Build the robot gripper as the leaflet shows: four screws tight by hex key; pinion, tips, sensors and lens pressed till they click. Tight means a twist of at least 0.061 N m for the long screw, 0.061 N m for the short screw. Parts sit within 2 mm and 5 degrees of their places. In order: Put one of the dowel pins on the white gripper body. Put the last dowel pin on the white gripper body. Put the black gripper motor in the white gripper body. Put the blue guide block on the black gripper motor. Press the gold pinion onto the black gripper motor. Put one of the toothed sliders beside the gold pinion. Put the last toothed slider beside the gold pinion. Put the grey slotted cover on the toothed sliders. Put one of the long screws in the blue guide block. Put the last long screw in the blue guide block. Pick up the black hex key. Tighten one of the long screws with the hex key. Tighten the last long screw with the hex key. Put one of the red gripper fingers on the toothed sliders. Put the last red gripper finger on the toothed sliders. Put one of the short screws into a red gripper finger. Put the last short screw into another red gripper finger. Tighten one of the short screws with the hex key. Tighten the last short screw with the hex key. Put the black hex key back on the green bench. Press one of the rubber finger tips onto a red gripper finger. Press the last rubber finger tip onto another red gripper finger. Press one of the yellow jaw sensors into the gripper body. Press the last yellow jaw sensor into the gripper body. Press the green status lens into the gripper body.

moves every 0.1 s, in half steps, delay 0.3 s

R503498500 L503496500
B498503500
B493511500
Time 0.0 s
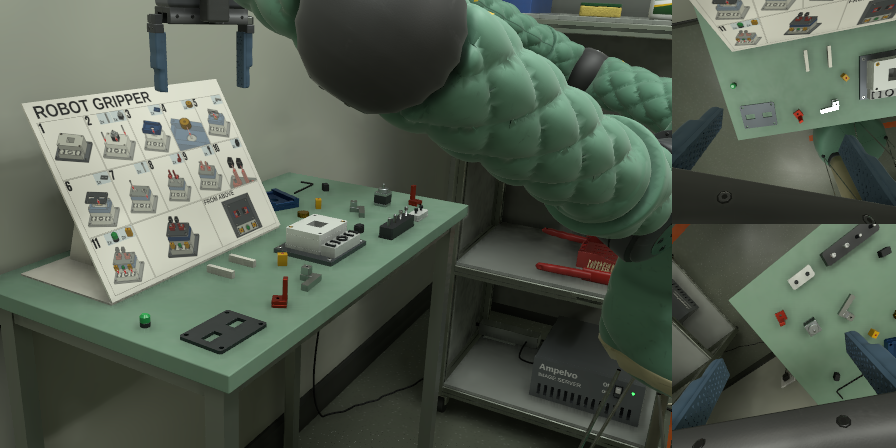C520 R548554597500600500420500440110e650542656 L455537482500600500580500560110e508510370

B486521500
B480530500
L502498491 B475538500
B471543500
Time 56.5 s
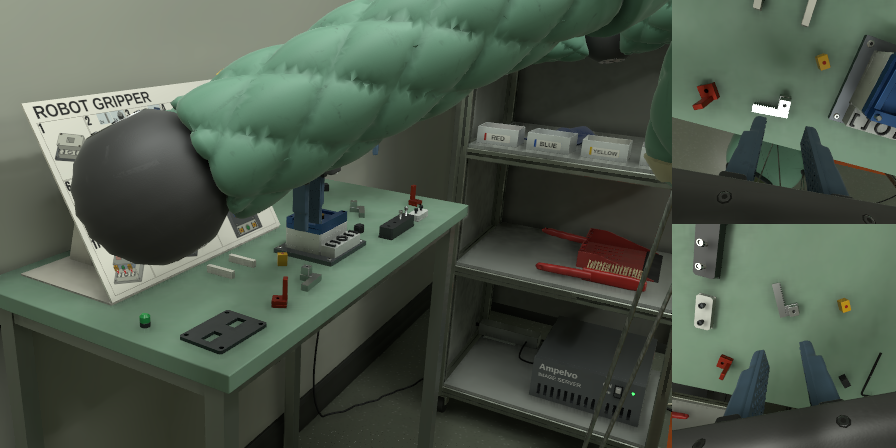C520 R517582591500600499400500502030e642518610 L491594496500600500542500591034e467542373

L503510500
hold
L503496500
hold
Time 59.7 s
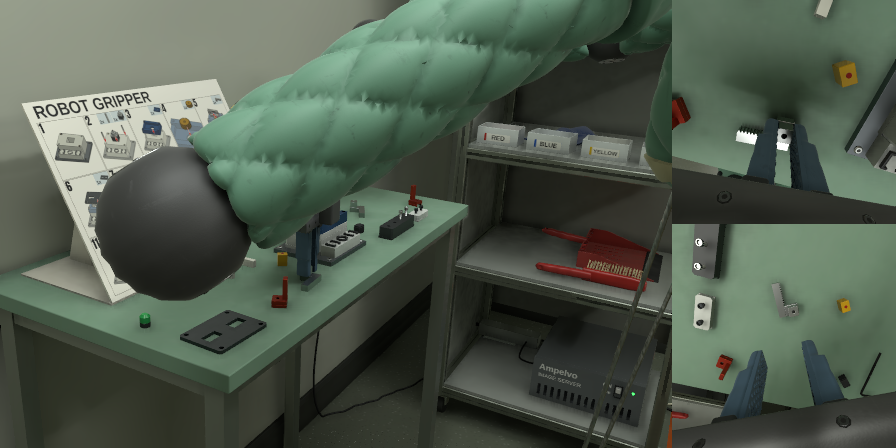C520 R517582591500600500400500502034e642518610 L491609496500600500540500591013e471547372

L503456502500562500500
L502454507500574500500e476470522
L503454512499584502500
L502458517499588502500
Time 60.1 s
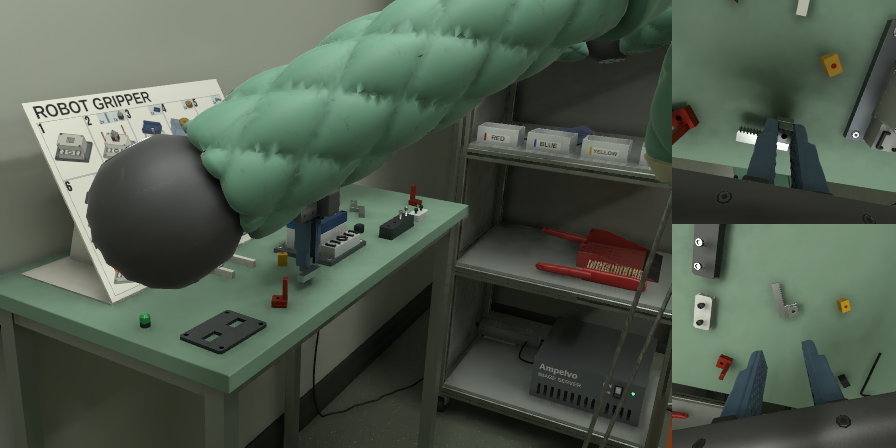C520 R517582591500600500400500502034e642518610 L491603497500600500562500579013e468543373

L504464518498588499500
L502466521498590499500
L502472524500588500500
L502476527500590500500
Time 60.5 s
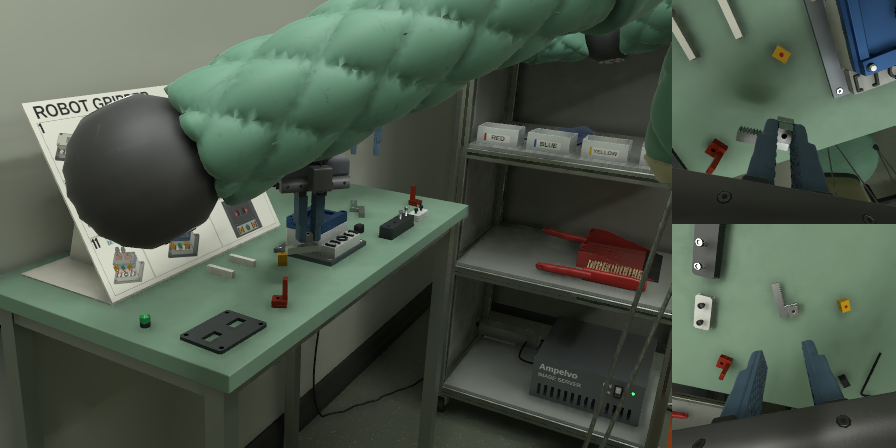C520 R517582591500600500400500502034e642518610 L491594500499600500596501527013e463537377

L503482530500590500500
L503486532500588500500
L502488534500590500500
L502492534500588500500
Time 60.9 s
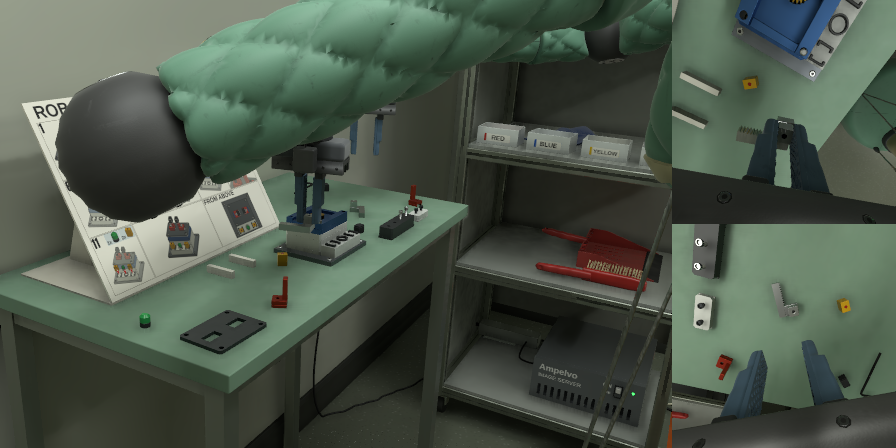C520 R517582591500600500400500502034e642518610 L491589505500600500592500461013e460534384

L504494535500588500500
L504496538500590500500
L504496538502588501500e491492548
L503498540502586501500
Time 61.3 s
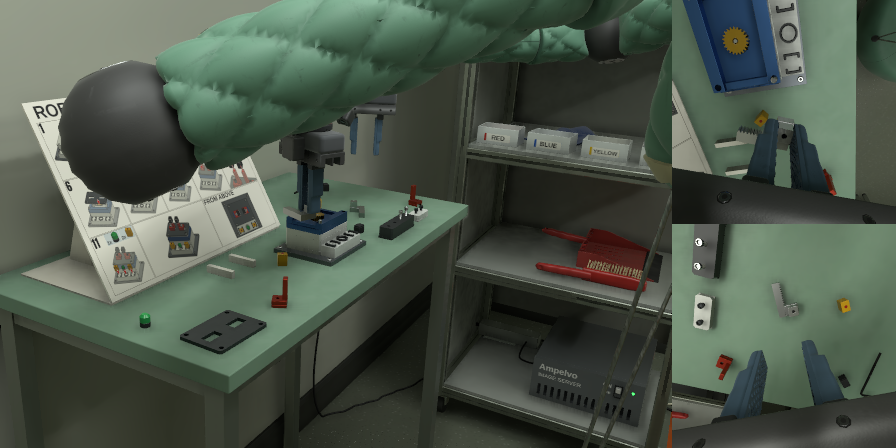C520 R517582591500600500400500502034e642518610 L491588513500600500547500412013e458533392

L503498540500578500500
L503500537500566500500
L501504533502552501500
L504510521502534501500
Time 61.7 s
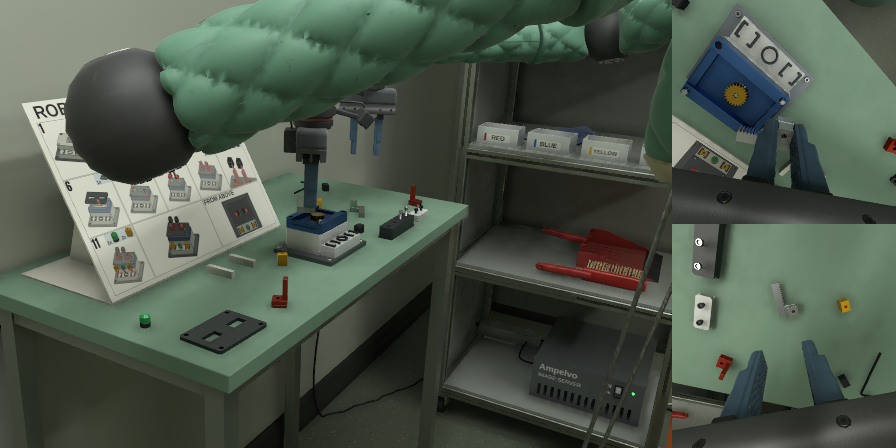C520 R517582591500600500400500502034e642518610 L491588521500600500485500401013e457531401

L503514510499518502500
hold
L503500500
hold
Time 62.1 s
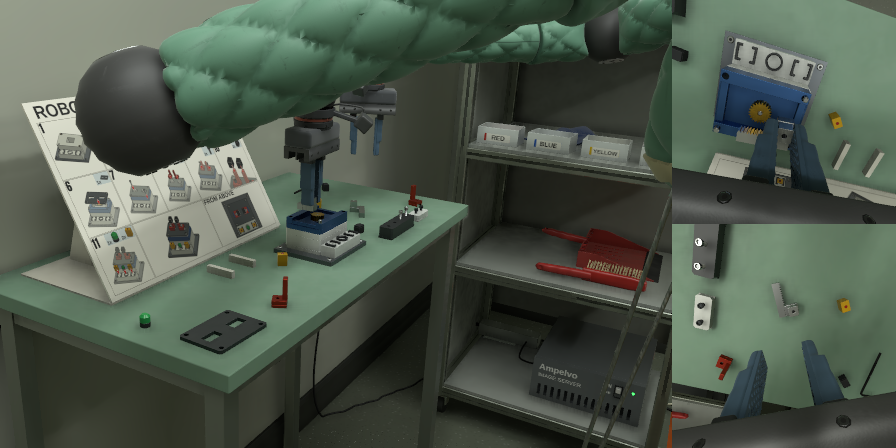C520 R517582591500600500400500502034e642518610 L491591527499600500452499412013e457532406

hold
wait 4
L503498500502502501500
hold
L503502500502502501500
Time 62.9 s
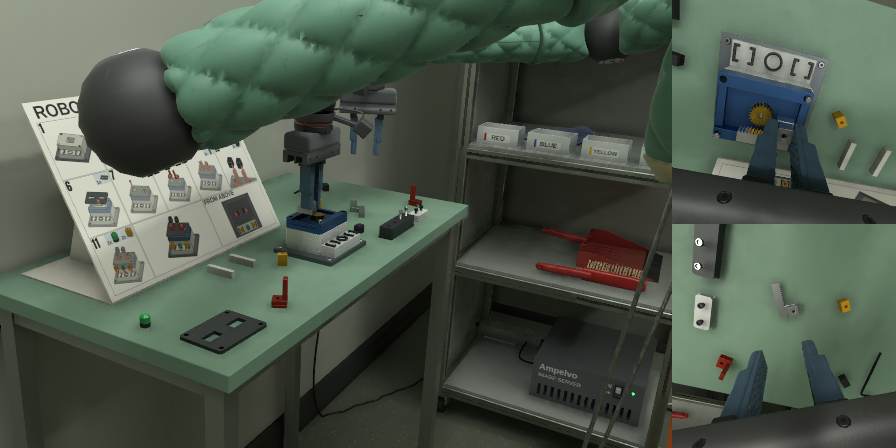C520 R517582591500600500400500502034e642518610 L491591527499600499452499413013e457532406

L503504500
L503506500
L503506500
L503506500
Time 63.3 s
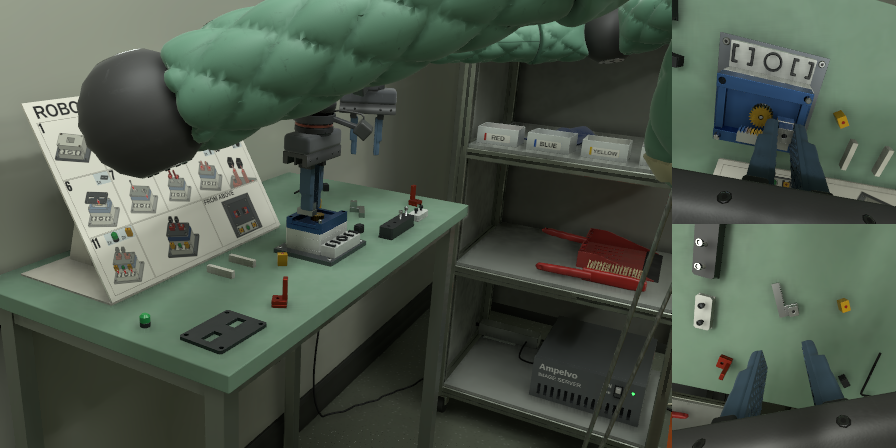C520 R517582591500600500400500502034e642518610 L491593527499600501450500413013e457532406

L503506500
L503504500
L503506500
L503504500
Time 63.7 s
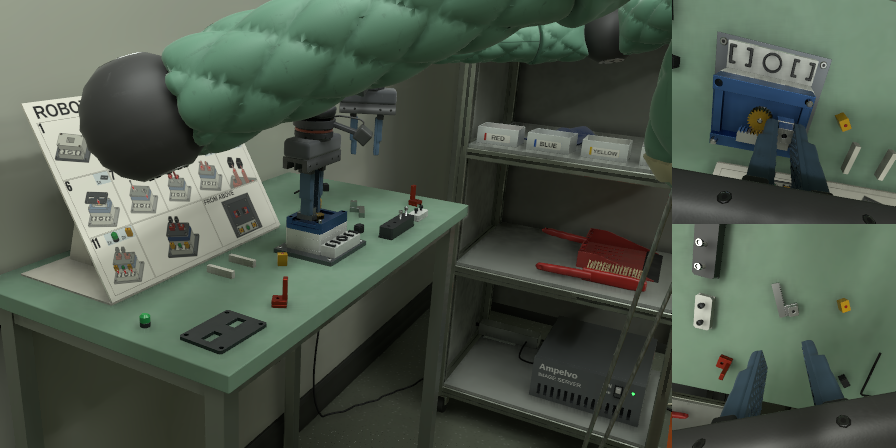C520 R517582591500600500400500502034e642518610 L491595527499600501450500413013e457533406

hold
hold
L503498500500500500510
L503498500500500500506
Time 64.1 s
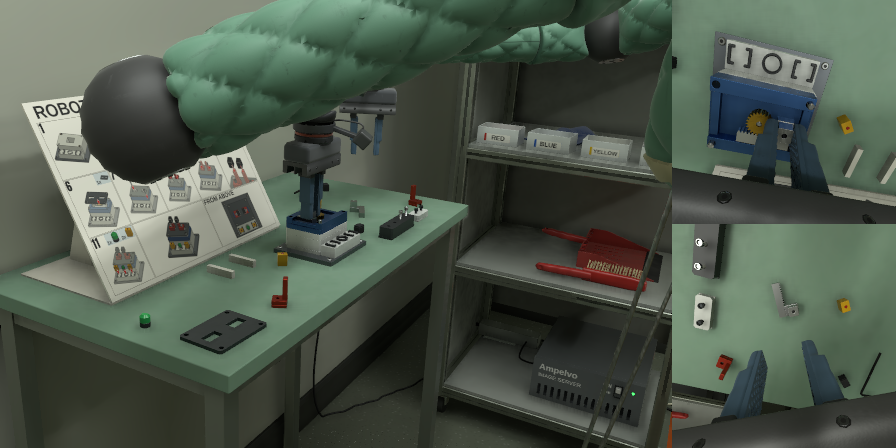C520 R517582591500600500400500502034e642518610 L491596527499600501450500413013e457534406

hold
hold
hold
hold
R496496495 L501492498
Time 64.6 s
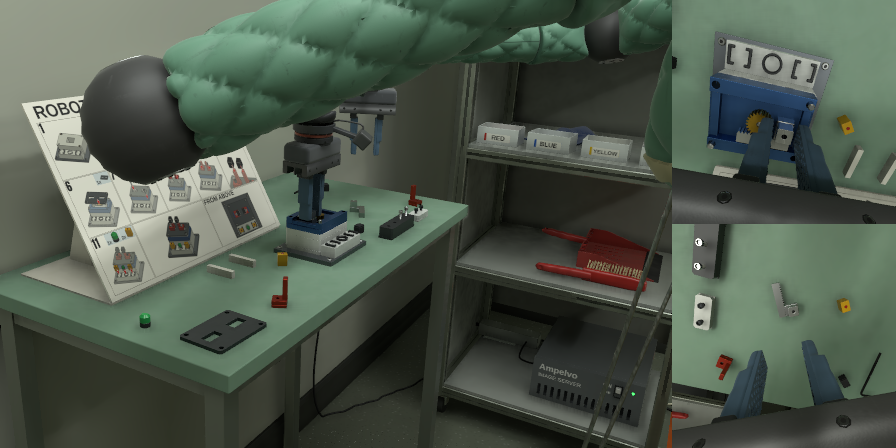C520 R517582591500600500400500502034e642518610 L491596527499600501450500413019e457534406

R487496488 L503484500
R482514484 L503476500
R485548486 L503470500
R493570490 L498468489500496500500
R500568497 L492466467500488500500
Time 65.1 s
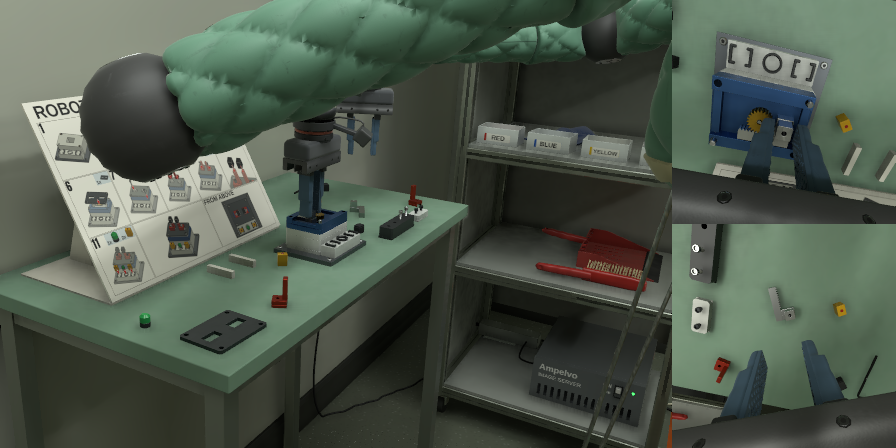C520 R514583589500600500400500502034e639518609 L491593527499600501450500413019e457533406

R501556498 L483470440500476500500
R502540497 L475482414500464500500
R502522497 L469492394500452500500
L466496388500442500500
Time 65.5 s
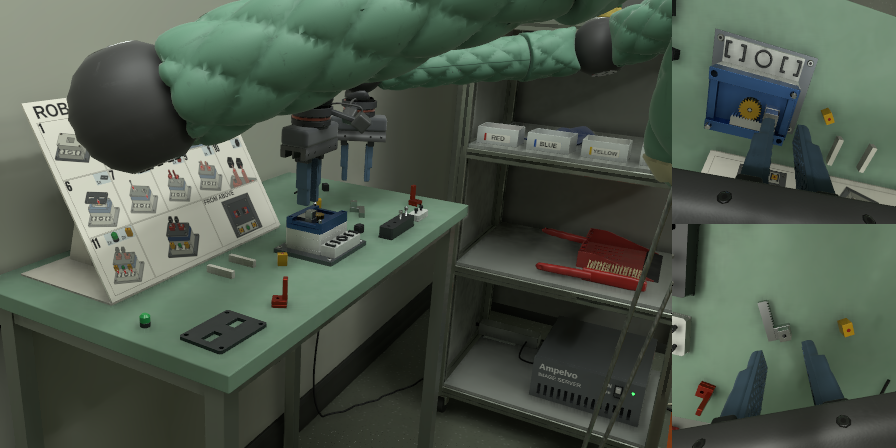C520 R513598588500600500400500502034e637525606 L489587520499600501459500409019e456529398

L467498391498436499500
L465498389498432499500
L465500389500430500500
L465502389500430500500
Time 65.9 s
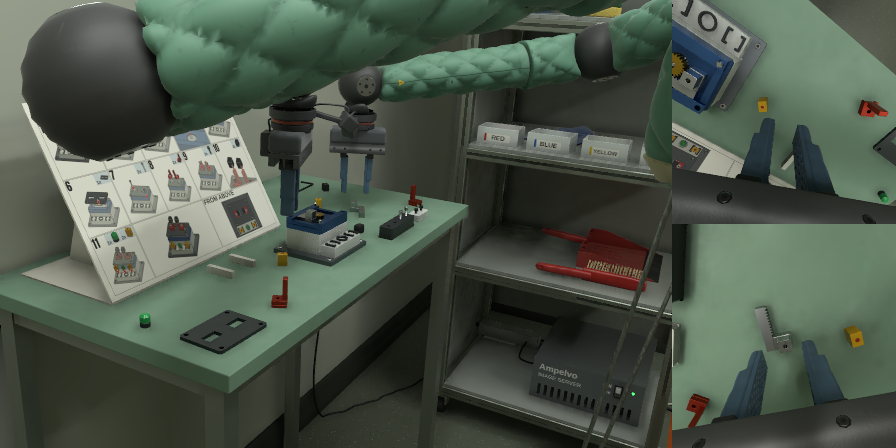C520 R513601588500600500400500502034e637527605 L482586497499600500499500400019e457519374

L466506388500432500500
L466514388500434500500
L468526399500440500500
L471538411500448500500
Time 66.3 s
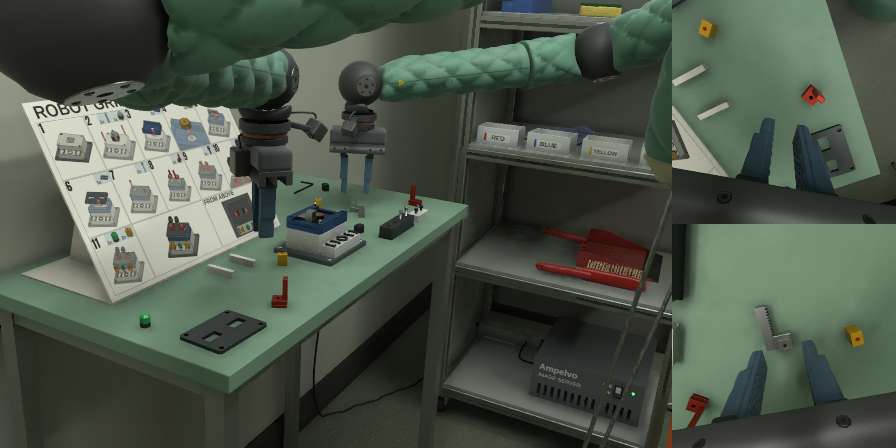C520 R513601588500600500400500502034e638527605 L474588473499600500549501413019e463503350

L478546429500460500500
L487552453500472500500
L495548474500480500500
L500536490500488500500
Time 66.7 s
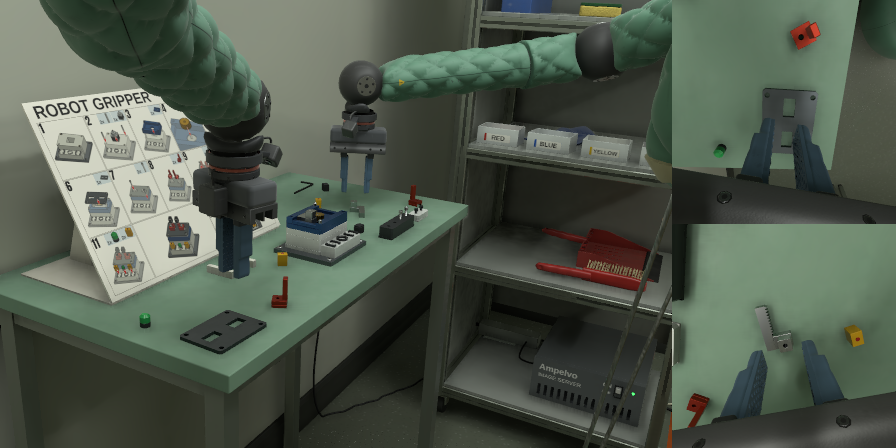C520 R513601588500600500400500502034e638527605 L467596454499600500579501439019e468489338

L501520496
L503508500
L503498500
hold
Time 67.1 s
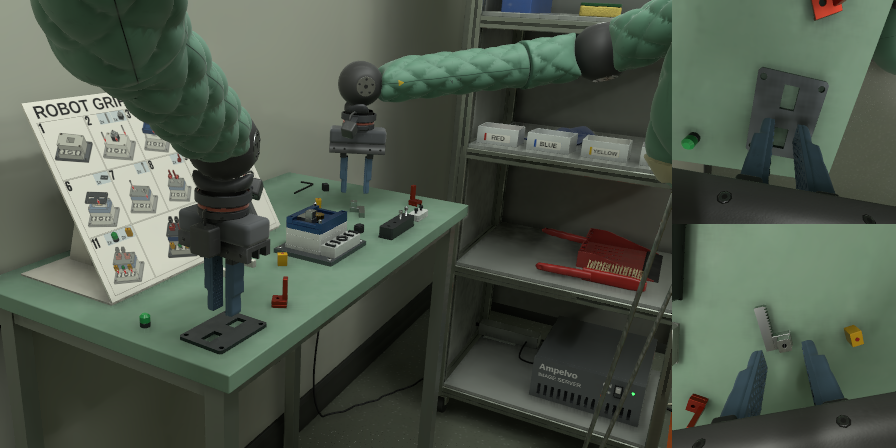C520 R512601588500600500400500502034e637527605 L466605450500600500585500447019e468490338

hold
R502514501 L503496500500500500540
R502530501 L503496500500500500540
R503534500 L503498500500500500540
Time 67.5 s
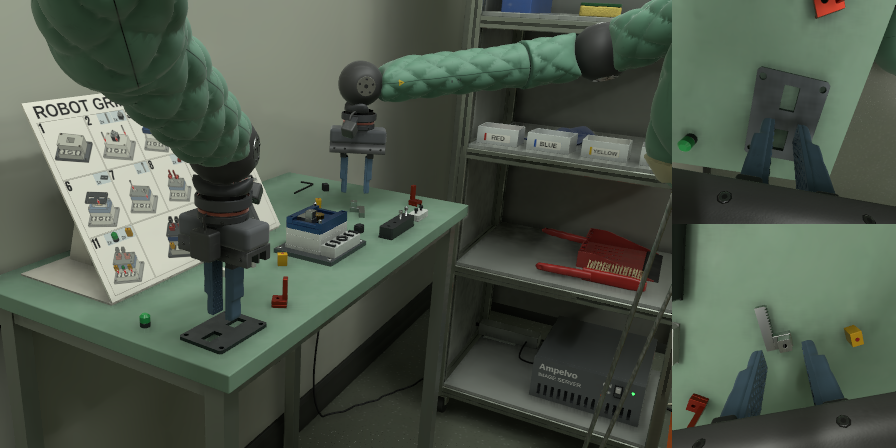C520 R513601588500600500400500502034e637527605 L466605450499600500585500447019e468490338

R502526501 L503498500500500500540
R502514501 L503496500500500500531
hold
hold
